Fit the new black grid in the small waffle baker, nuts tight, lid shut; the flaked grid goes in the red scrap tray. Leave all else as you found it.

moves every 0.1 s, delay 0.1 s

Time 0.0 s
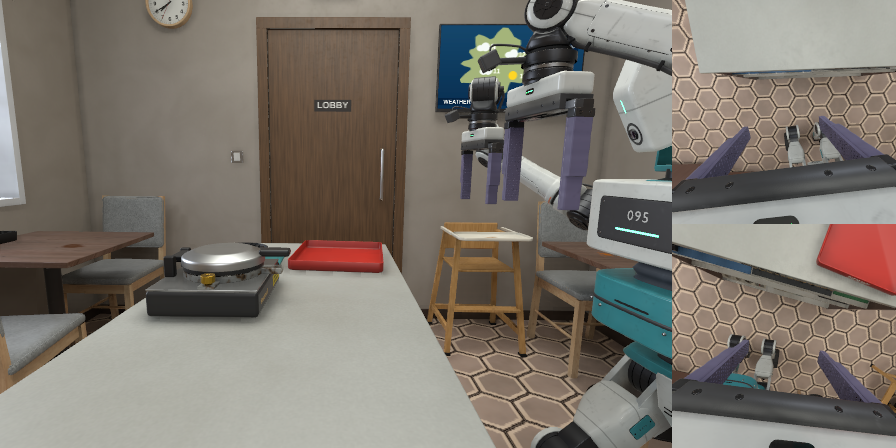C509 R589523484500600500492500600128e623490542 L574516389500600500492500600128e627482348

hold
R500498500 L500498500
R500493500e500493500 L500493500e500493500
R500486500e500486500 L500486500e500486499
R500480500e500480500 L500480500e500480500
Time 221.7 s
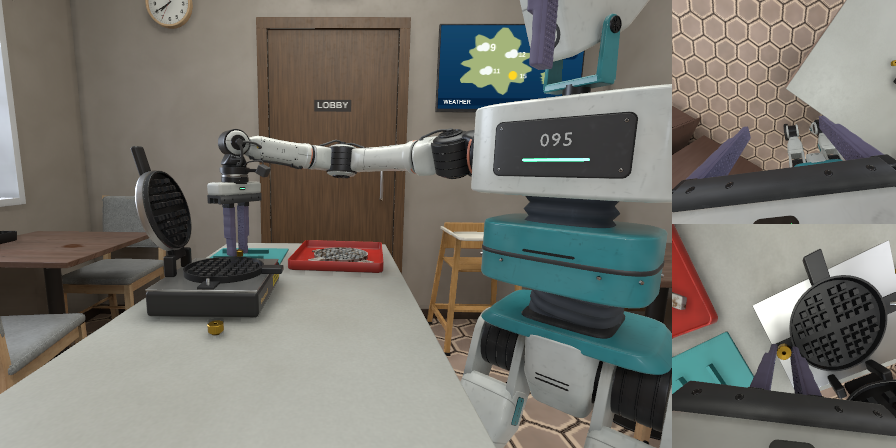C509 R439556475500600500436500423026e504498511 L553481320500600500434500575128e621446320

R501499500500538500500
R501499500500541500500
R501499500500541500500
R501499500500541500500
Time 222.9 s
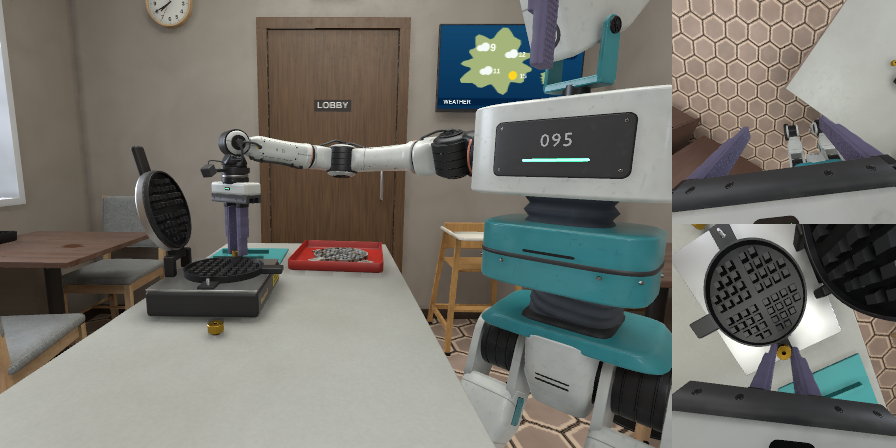C509 R439556475501600500420500560026e504498511 L554481320500600500434500575128e621446320

hold
R499498500500500500515
R499498500500500500512
hold
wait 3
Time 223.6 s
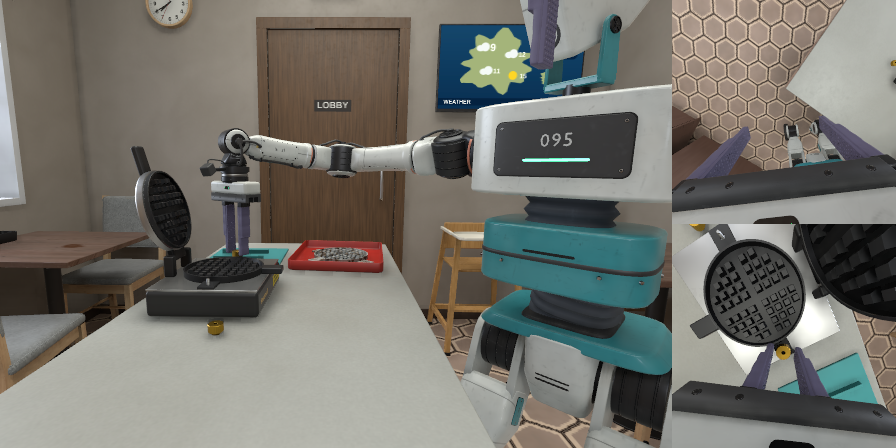C509 R439555475500600500420500560038e504498511 L554481320500600500434500575128e621446320

R500501500500496500500
R500501500500479500500
R500500500500460500500
R500500500500452500500
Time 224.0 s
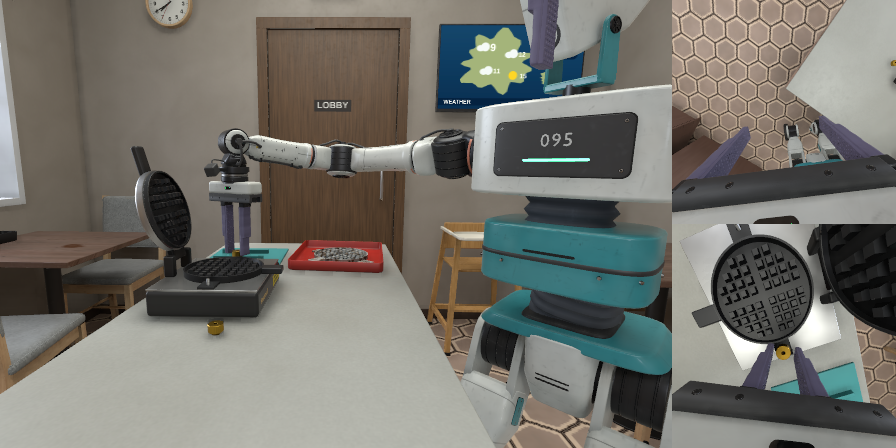C509 R439556475500600500405500532038e504498511 L554481320500600500434500575128e621446320

R501500500500451500500
R501500500500450500500
R500500500500450500500
R500500500500451500500
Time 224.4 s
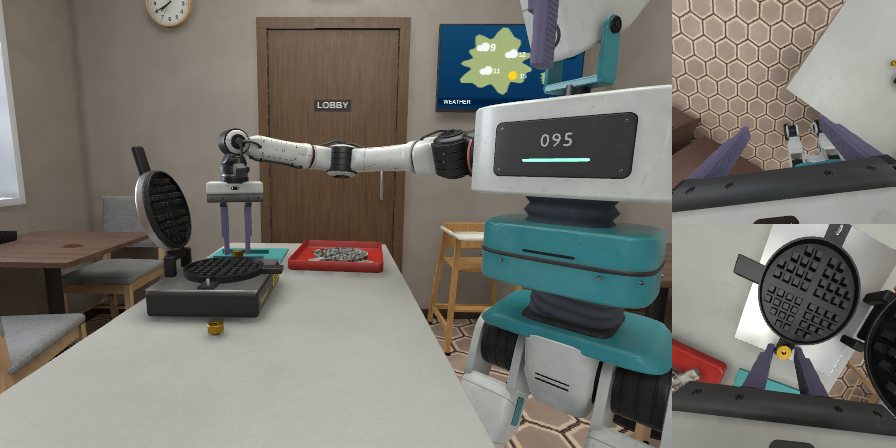C509 R439556475500600500409500459038e504498511 L554481320500600500434500575128e621446320

R500499501500451500500
R500499501500450500500
R500500501500450500500
R501500500500451500500
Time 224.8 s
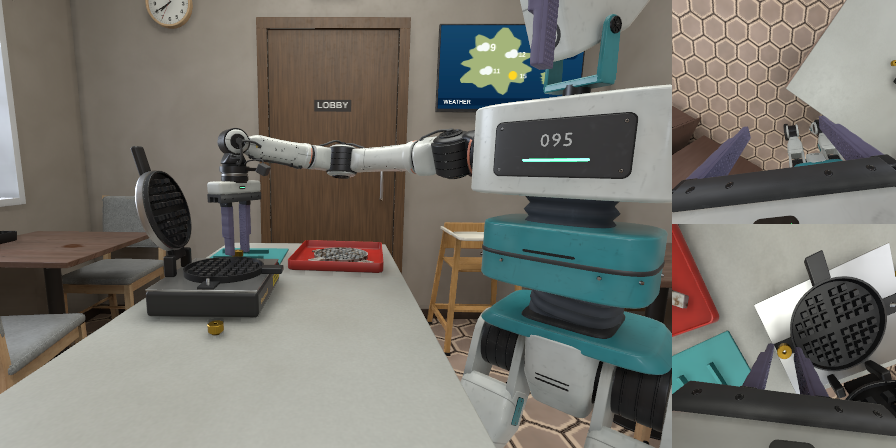C509 R439555475500600500462500408038e504498511 L554481320500600500434500575128e621446320

R501500500500451500500
R500500501500450500500e500496502
R499500500500450500500
R499500500500451501500
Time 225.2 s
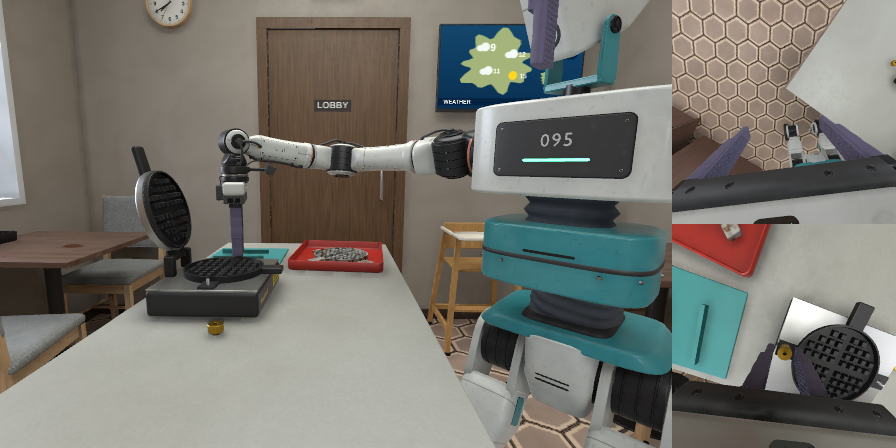C509 R439555475500600501535501406038e504497511 L554481320500600500434500575128e621446320

R500501500500451500500
R500500500500451500500
R500500500500450500500
R500500500500450500500
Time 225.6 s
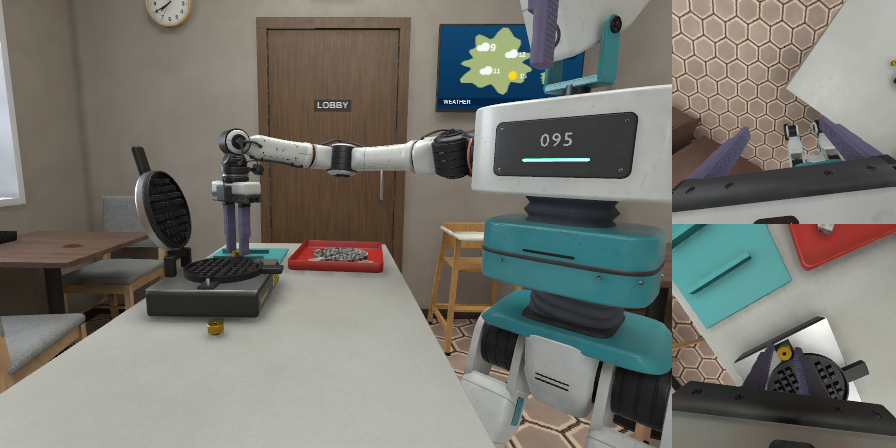C509 R439556476499600500590501456038e505497511 L554481320500600500434500575128e621446320

R500500499500451500500
R500501499500451500500
R499501500500450499500
R500500500500450499500
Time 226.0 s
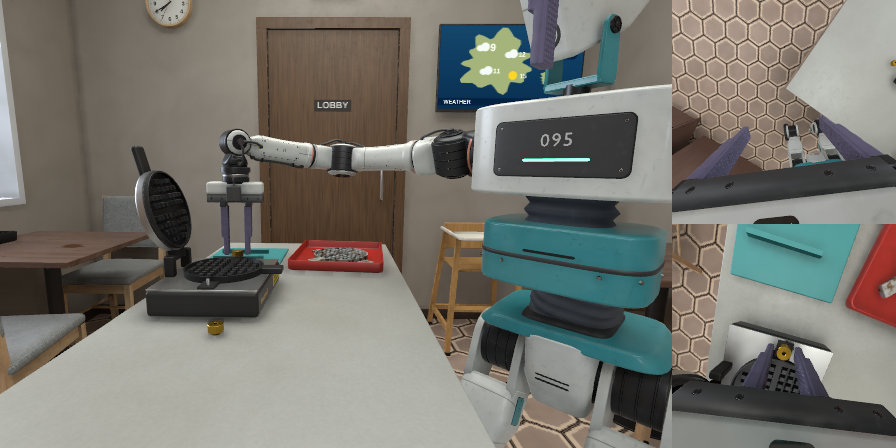C509 R439556475500600500596501529038e504498511 L554481320500600500434500575128e621446320

R500500499500451500500
R500500500500451500500
R501500500500450500500
R501500500500450500500
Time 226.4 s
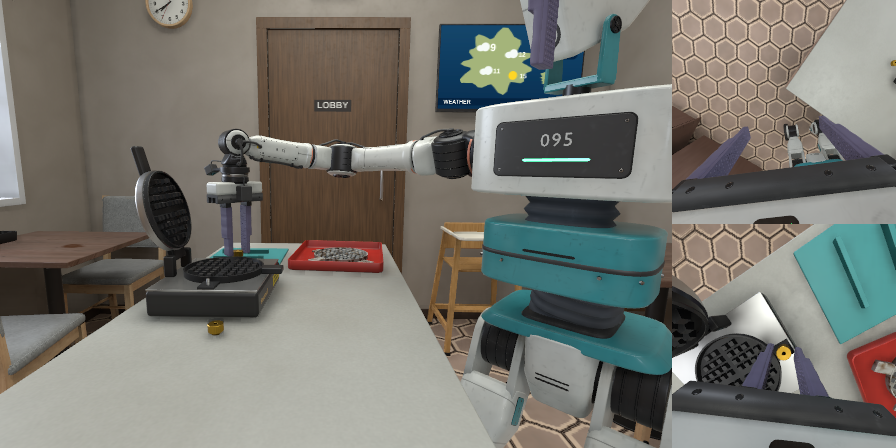C509 R439556475500600499550501587038e504498511 L554481320500600500434500575128e621446320

R500500500500451500500
R500500500500451500500
R500500500500454500500
R500500500500471500500
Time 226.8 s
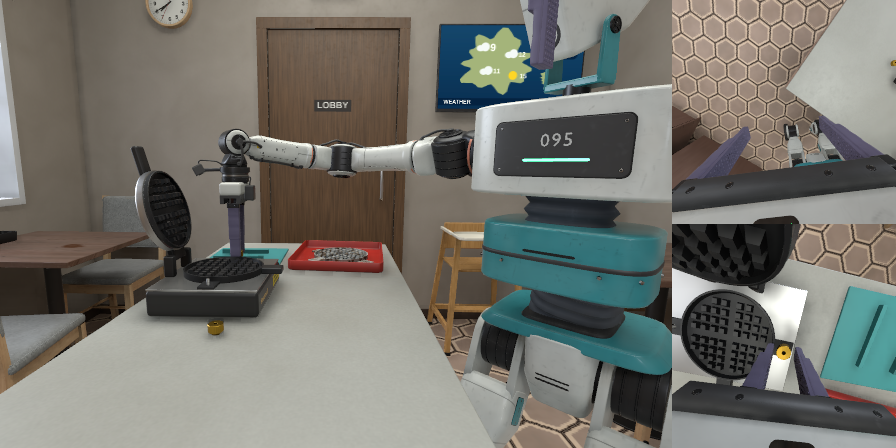C509 R439556475500600499479501598038e504498511 L554481320500600500434500575128e621446320

hold
hold
R500500500500500500500
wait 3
R500500501500500500462
hold
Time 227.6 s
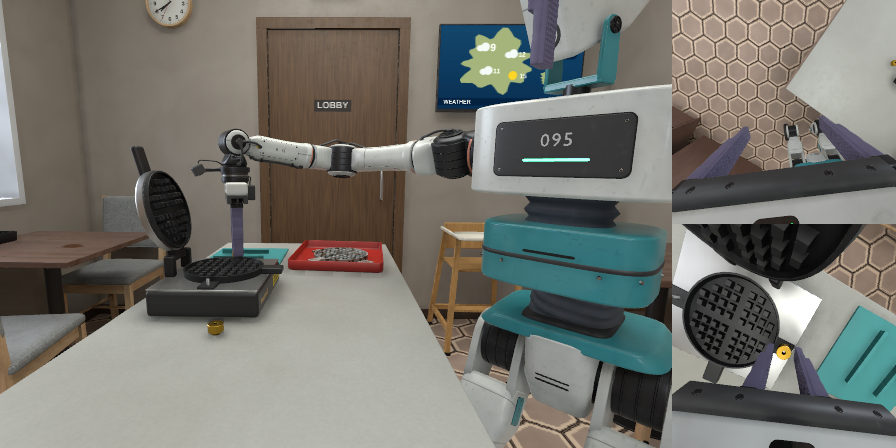C509 R439556475501600499470501595038e504498511 L554481320500600500434500575128e621446320

hold
hold
hold
hold
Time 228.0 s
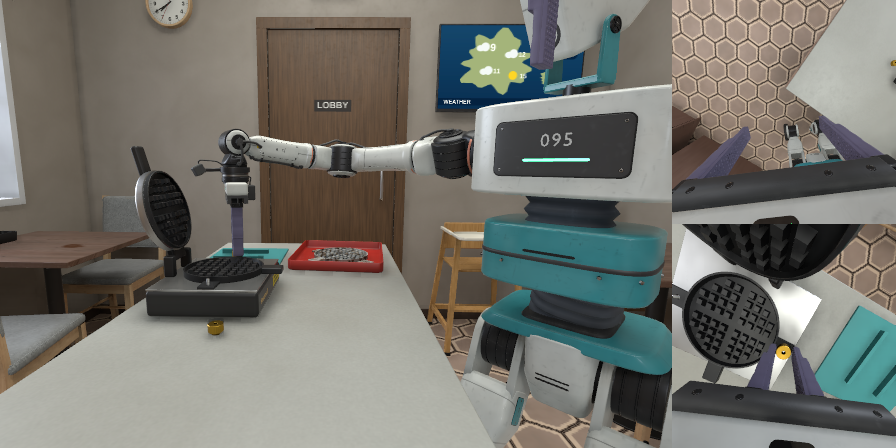C509 R439556475501600499470501595026e504498511 L554481320500600500434500575128e621446320

hold
hold
R500500501501513500500
R500500500501527500500
R500500501500531500500
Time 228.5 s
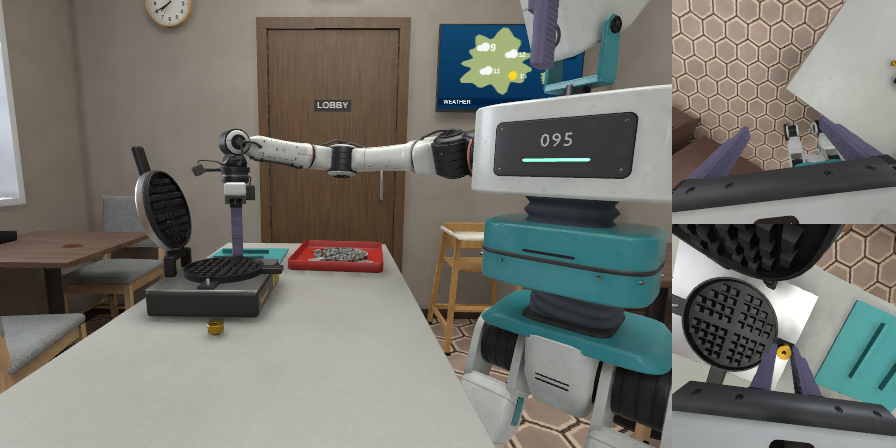C509 R439556475501600499490501599026e504498511 L554481320500600500434500575128e621446320

R500500501500531500500
R500499501501531500500
R500499501501531500500e500496502
R500499501500531500500
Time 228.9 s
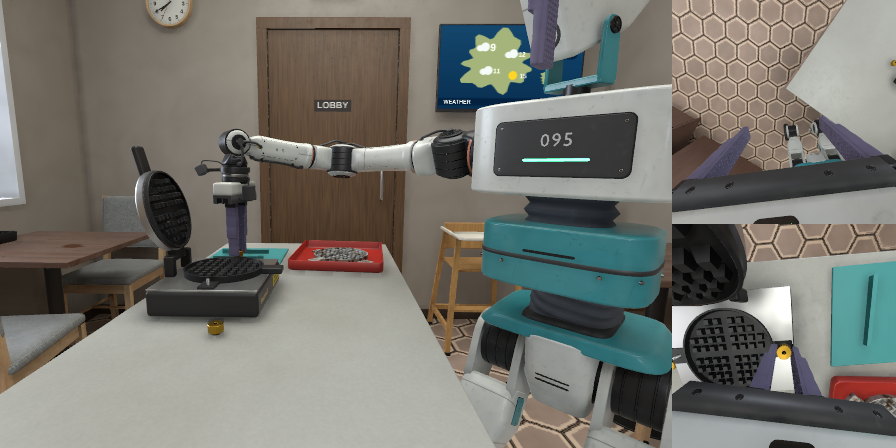C509 R439556475500600499536501593026e505497512 L554481320500600500434500575128e621446320

R500499501500529500500
R500499502500518500500
hold
hold
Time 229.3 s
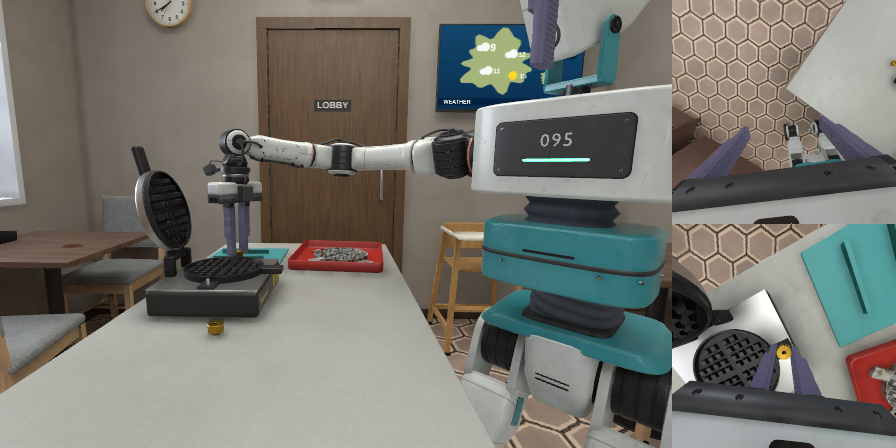C509 R439556475500600499560501580026e505497512 L554481320500600500434500575128e621446320

R500499501500513500500
R500499501500526500500
R500499501500530500500
R500499501500530500500
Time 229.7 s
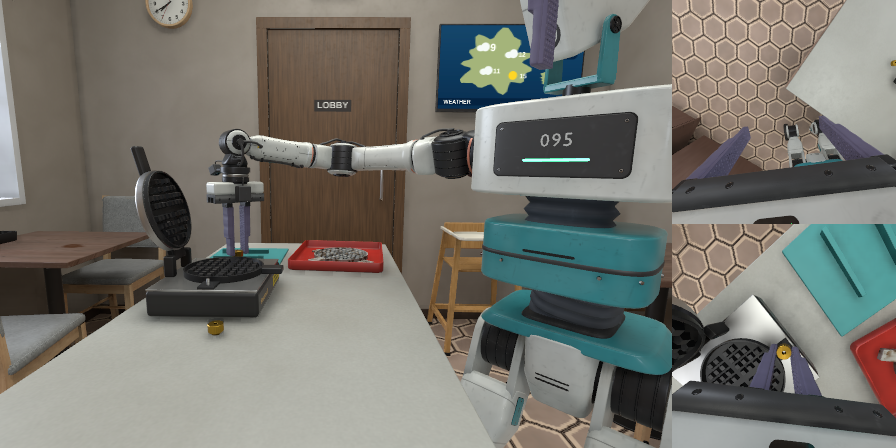C509 R439556475500600499582501558026e505497512 L554481320500600500434500575128e621446320

R501499501500531500500
R501500500500531500500
R501500501500531500500
R501500501500529500500
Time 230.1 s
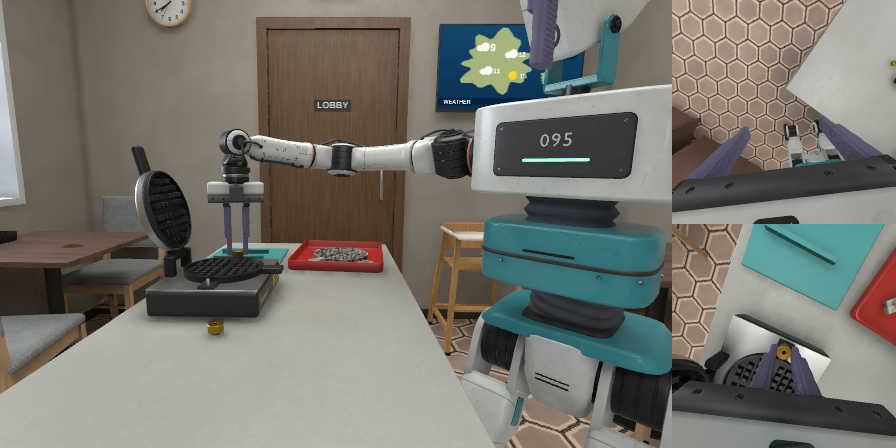C509 R439556475499600499599501514026e505497512 L553481320500600500434500575128e621446320

R501500501500518500500
hold
hold
R501499501500513500500
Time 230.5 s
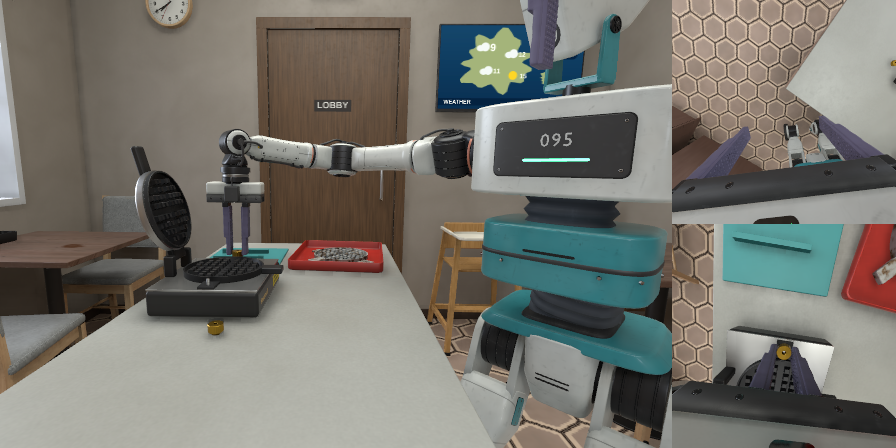C509 R439556475499600499600501498026e505497512 L553481320500600500434500575128e621446320

R501499501500526500500
R501499501500530500500
R501499501500530499500
R501499501500531499500
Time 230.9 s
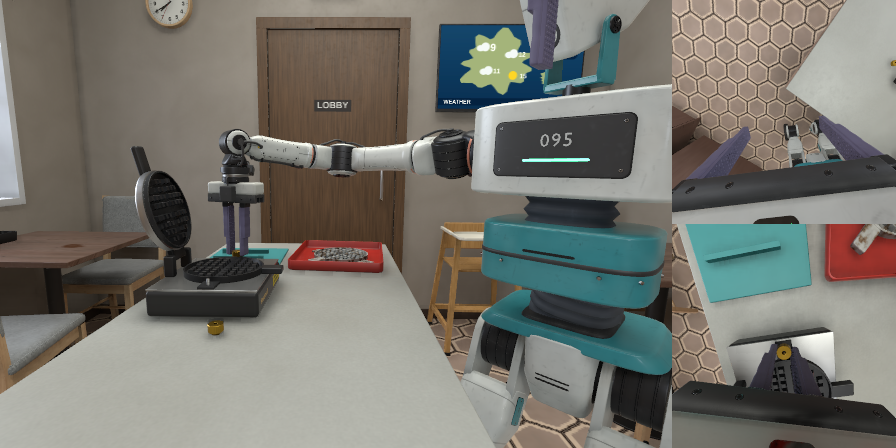C509 R439556475499600500590501457026e505498511 L554481320500600500434500575128e621446320

R502499501500531500500
R502499501500531500500
R502498501500529499500
R502498501501518499500
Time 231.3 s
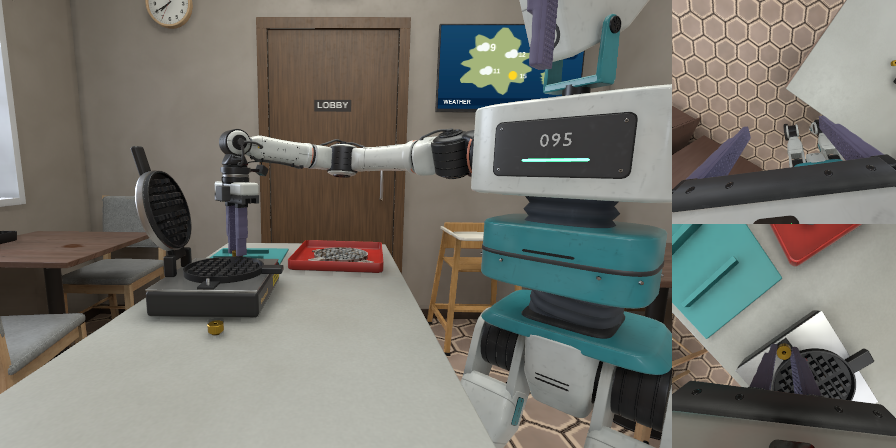C509 R439556475499600500562501422026e505498512 L553481320500600500434500575128e621446320

hold
hold
R502499501500514500500
R502499501500527500500
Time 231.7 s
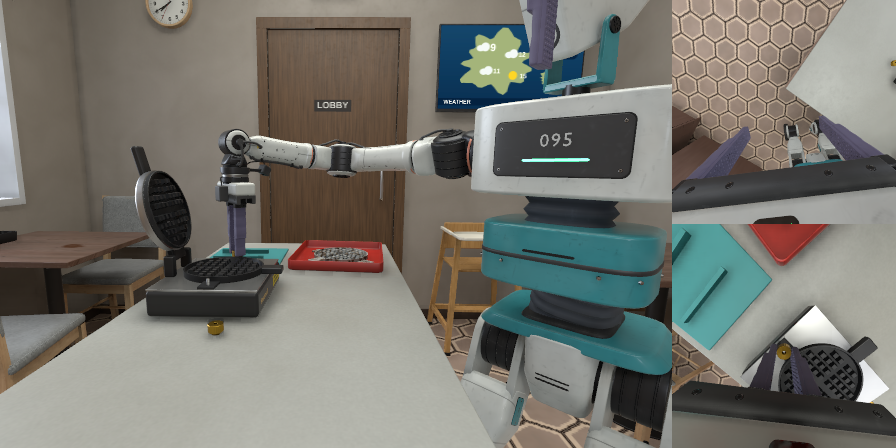C509 R439556475499600500551501414026e505498512 L553481320500600500434500575128e621446320

R501499501500531499500
R500499500500531499500
R499499500500531500500
R499499501500532501500
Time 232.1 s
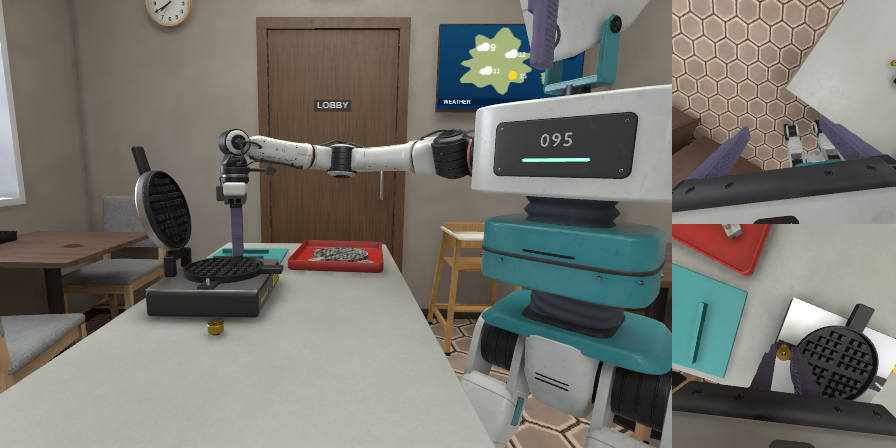C509 R440556475500600500508500400025e504498511 L554481320500600500434500575128e621446320

R500499501501532500500
R500499501501531500500
R499499501500520500500
R500499501
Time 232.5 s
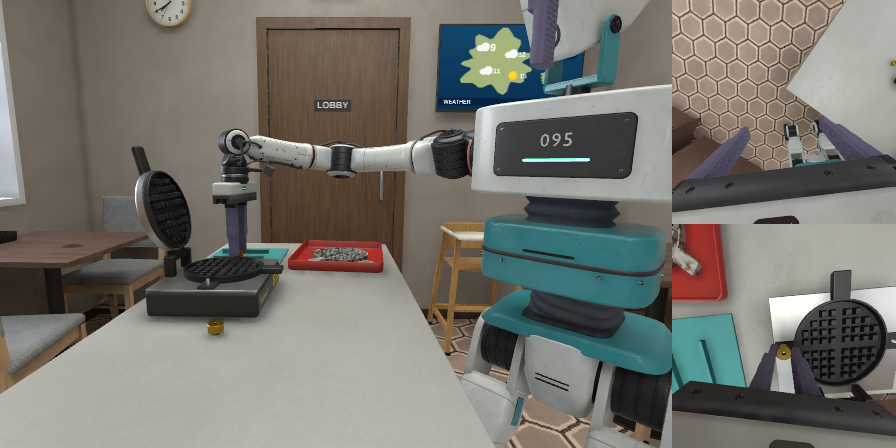C509 R439556475500600500469500405026e504498511 L554481320500600500434500575128e621446320

hold
hold
R500499501501514500500
R501499501501527500500
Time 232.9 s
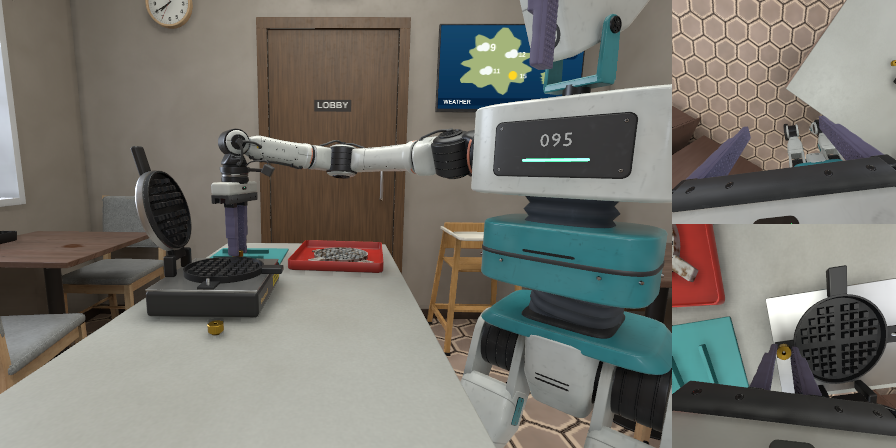C509 R439556475500600500461500408026e504498511 L554481320500600500434500575128e621446320

R501500501500531500500
R501500501500531500500
R500500501500533500500
R500500501501533500500e499498500
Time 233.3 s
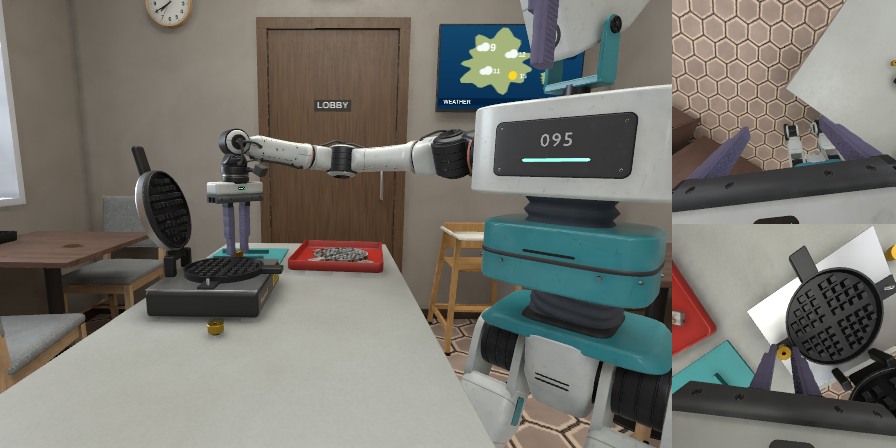C509 R439556475500600500424500435026e504498511 L554481320500600500434500575128e621446320

R501500501501532499500
R501500500500529499500
R501500500500519500500
R501500500500508500500
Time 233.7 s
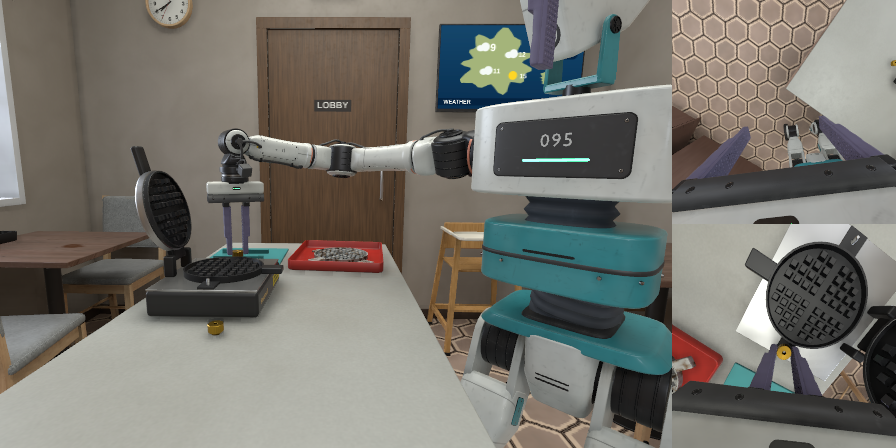C509 R439556475500600500405500468026e504498511 L554481320500600500434500575128e621446320

hold
hold
R501500501500505499500
R501500501500509499500
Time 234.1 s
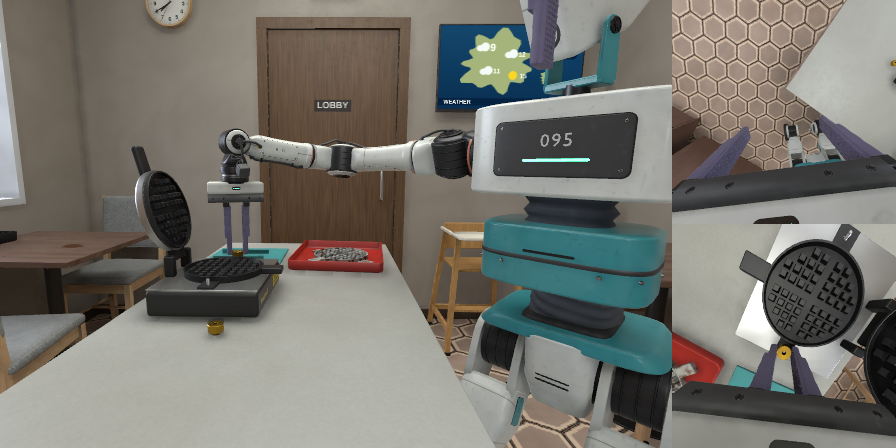C509 R439556475500600500404500472026e504498511 L554481320500600500434500575128e621446320

R501500501500510500500
R501500501500509500500
R501500501500506499500
hold
